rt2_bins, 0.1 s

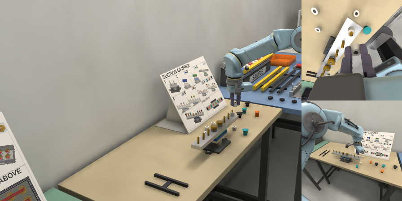R 612 -160 150, 1 0 -100, -70 -71 0, 15. Base. Camera 28 1241 715, 56 -76 -34, -81 -58 -5

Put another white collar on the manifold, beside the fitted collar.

0 132 138 128 128 128 128 255 128 128 128
